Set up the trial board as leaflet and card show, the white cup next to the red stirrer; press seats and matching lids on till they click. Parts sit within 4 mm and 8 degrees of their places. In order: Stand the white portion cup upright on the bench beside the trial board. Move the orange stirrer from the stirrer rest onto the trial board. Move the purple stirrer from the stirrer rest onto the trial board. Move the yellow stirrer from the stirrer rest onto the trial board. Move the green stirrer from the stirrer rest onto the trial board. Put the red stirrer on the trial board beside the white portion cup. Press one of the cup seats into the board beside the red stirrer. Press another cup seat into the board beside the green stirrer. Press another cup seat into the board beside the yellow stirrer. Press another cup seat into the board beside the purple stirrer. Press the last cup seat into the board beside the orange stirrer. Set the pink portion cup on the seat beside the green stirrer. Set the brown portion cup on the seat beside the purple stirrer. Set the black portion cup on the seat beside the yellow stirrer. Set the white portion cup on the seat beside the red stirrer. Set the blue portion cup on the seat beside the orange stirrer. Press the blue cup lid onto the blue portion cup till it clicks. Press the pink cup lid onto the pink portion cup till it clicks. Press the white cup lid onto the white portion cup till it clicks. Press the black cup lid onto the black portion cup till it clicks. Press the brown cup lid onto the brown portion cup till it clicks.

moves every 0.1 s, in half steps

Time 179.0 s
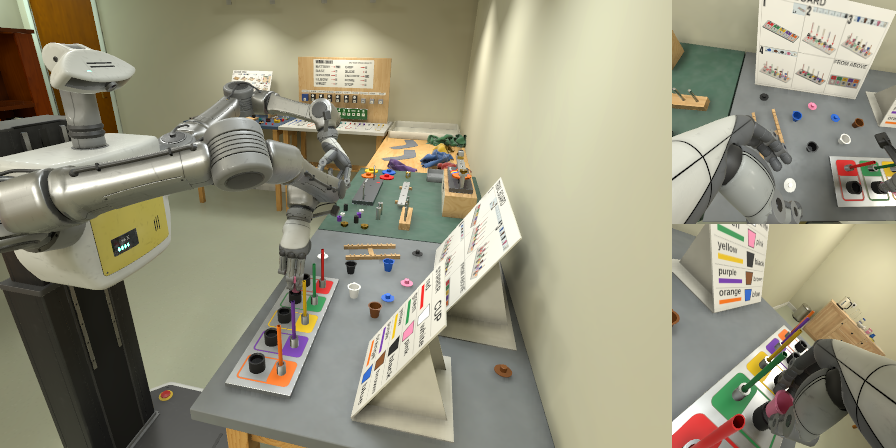C522 R475620453490599493490492401022t515531634i526569635m507570635r489544569e454531413 L493581525460572444413450498046t513481634i526418636m507418636r489457571e415527596

R492516498502500504500
R494516498
R496514500
R496510500
R498506500
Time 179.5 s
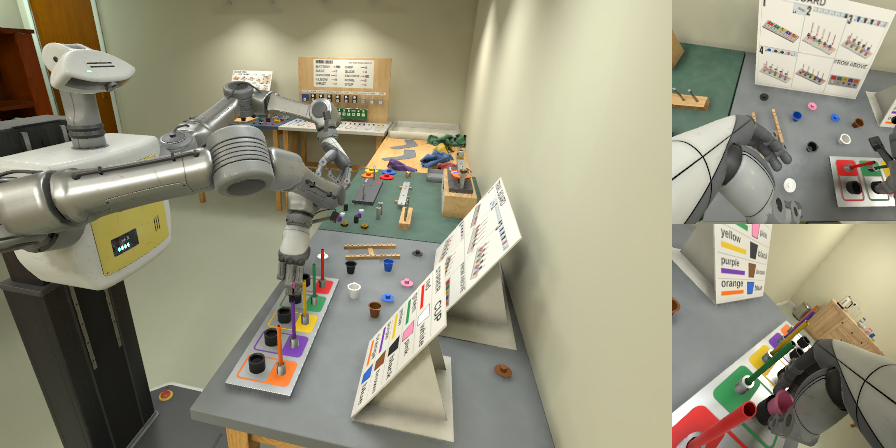C522 R474624453489599493490492401022t515531635i526568635m507570635r489544569e455534413 L493581525460572444413450498046t513481634i526418636m507418636r489457571e415527596

hold
Rr500500501
hold
Rm499500500
Rt500501500m499500500r500500499
Rt500499500i500501500m500501500
hold
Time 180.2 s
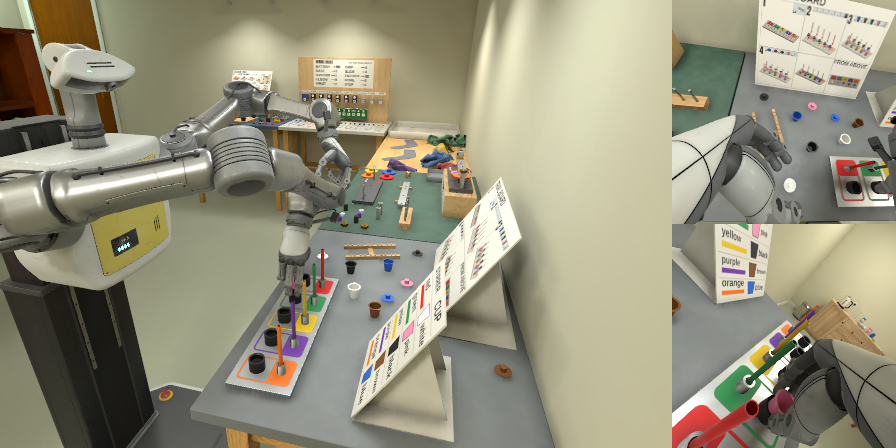C522 R474624453489599493490492401023t515531635i526569635m507570635r489544569e455535413 L493581525460572444413450498046t513481634i526418636m507418636r489457571e415527596

Rt500498500i500501500m501501500
Rt500498500i500502500m500502500
Rt499497500i500503500m500504500
Rt499494500i500507500m500506500r500500501
Rt499492500i500509500m500509500
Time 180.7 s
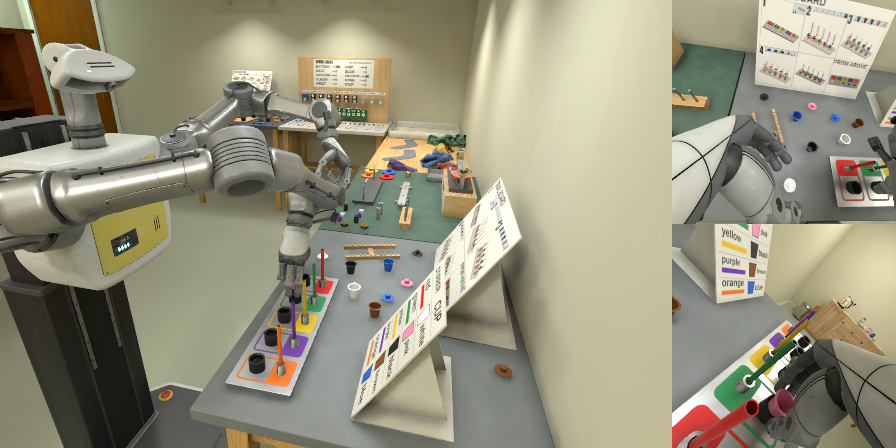C522 R474624453489599493490492401033t514526635i526575635m507576635r489544570e455535413 L493581525460572444413450498046t513481634i526418636m507418636r489457571e415527596

Rt499491499i500510500m500509500r500500502
Rm500506500
Rm500502500
Rt500499500
hold
R498494498
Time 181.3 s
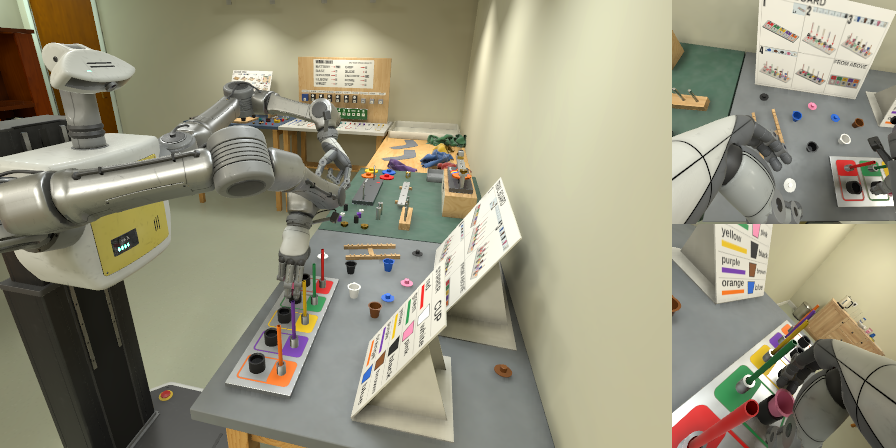C522 R474624453489599493490492401049t513518634i526583635m507583635r489544571e455535413 L493581525460572444413450498046t513481634i526418636m507418636r489457571e415527596

R500472496500498500500
R504450496500492500500
R518440493500480500500
R532442493500468498500
R538444490500462498500
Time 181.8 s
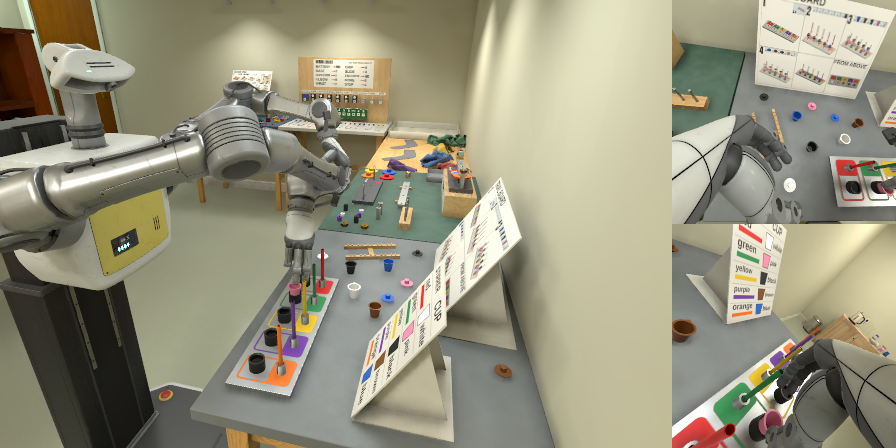C522 R479612452490599492506492401049t513518634i526583635m507583635r489544571e453526411 L493581525460572444413450498046t513481634i526418636m507418636r489457571e415527596

R536444490500462498500
R535448486500462498500e486454493
R537452486500462498500
R541456486500460498500
R545460486500462498500
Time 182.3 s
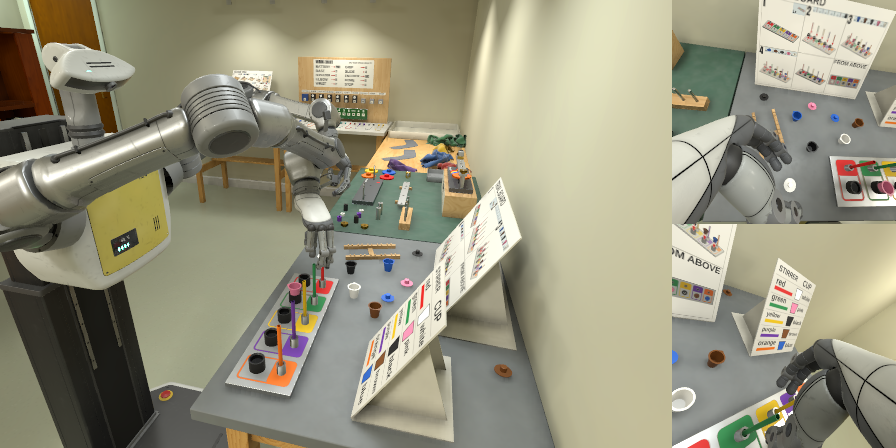C522 R490600449494599489540492409049t513518634i526583635m507583635r489544571e450515408 L493581525460572444413450498046t513481634i526418636m507418636r489457571e415527596

R549470486500462498500
R553482486500462498500
R554498488500462498500
R552510488500462498500
R546524490502462498500
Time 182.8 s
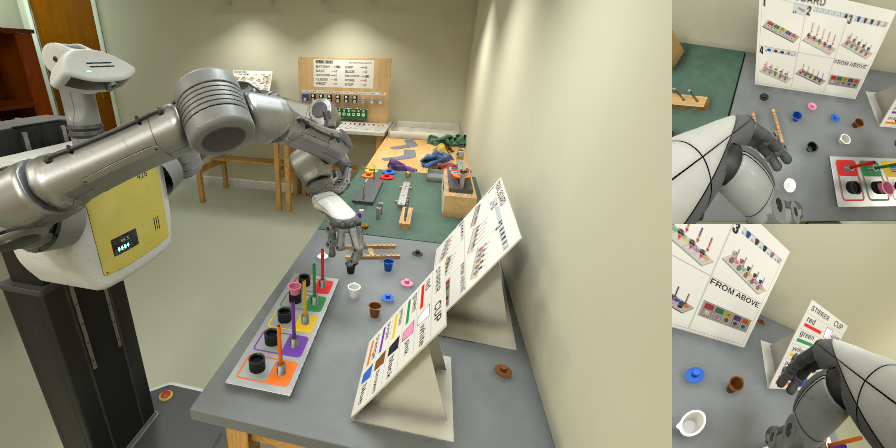C522 R503598446498599487565492425049t513518634i526583635m507583635r489544571e449512402 L493581525460572444413450498046t513481634i526418636m507418636r489457571e415527596

R542534492502460498500
R540540490502460498500
R538544488502462498500
R536548488502462498500
R534554488502462498500
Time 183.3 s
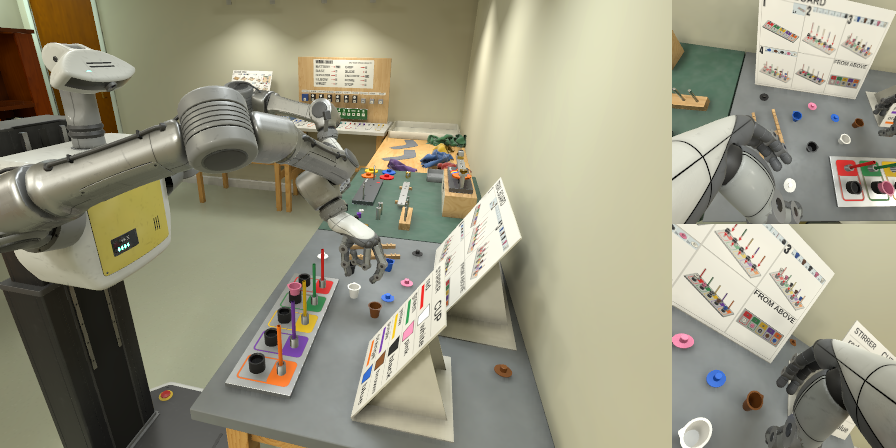C522 R514608444503599488587492452049t513518634i526583635m507583635r489544571e452518395 L493581525460572444413450498046t513481634i526418636m507418636r489457571e415527596

R534556490502462498500
R532556491502462498500
R526548491504466498500
R520538491504474498500
R510520494502486498500
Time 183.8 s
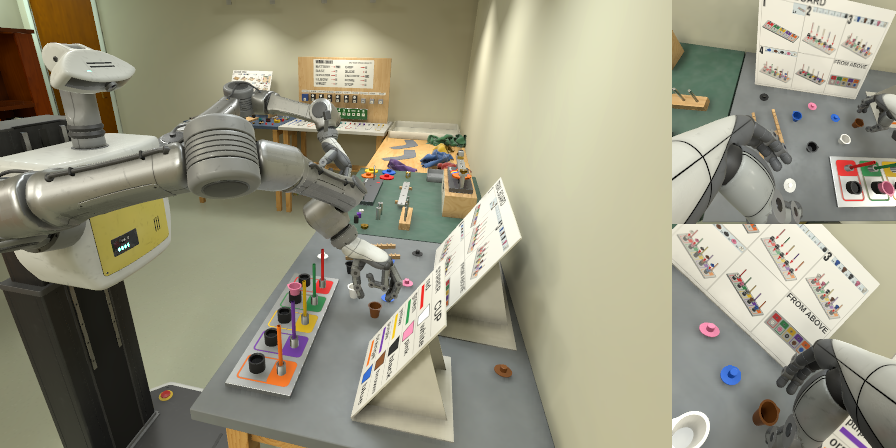C522 R522620442507599490598491480048t513518634i526583635m507583635r489544571e455526388 L493581525460572444413450498046t513481634i526418636m507418636r489457571e415527596

hold
hold
R496498500502500500500
hold
R498502498
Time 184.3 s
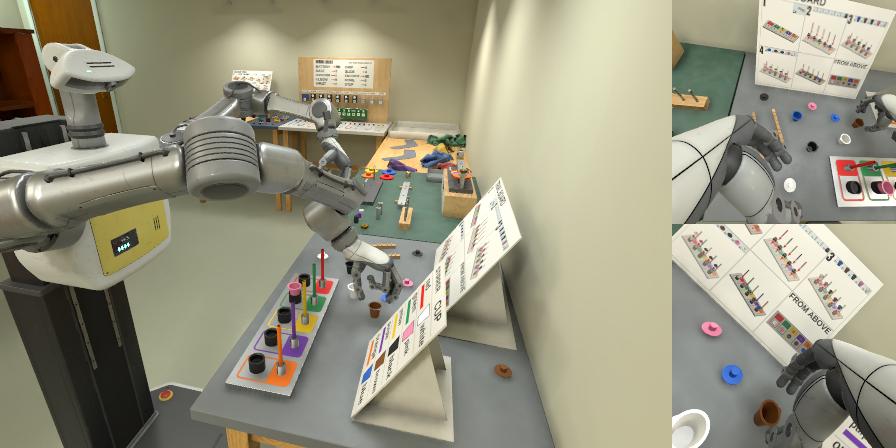C522 R522621442507599491598491482048t513518634i526583635m507583635r489544571e455527387 L493581525460572444413450498046t513481634i526418636m507418636r489457571e414527596

R498518498
R498534500
R498538500
R498530498
R498516498
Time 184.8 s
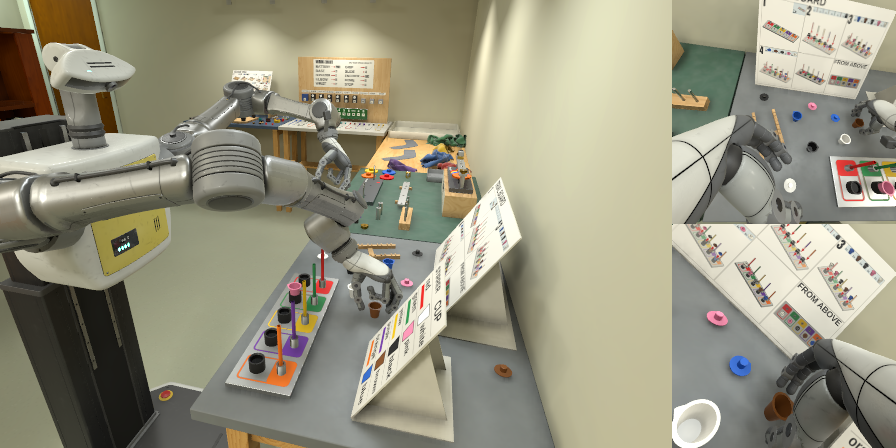C522 R523629442507599491598492482048t513518634i526583635m507583635r489544571e456532388 L493581525460572444413450498046t513481634i526418636m507418636r489457571e415527596

hold
hold
hold
Rt501504500i500496500m500496500
Rt501507500i500493500m500493500
Rt502510500i500490500m500490500
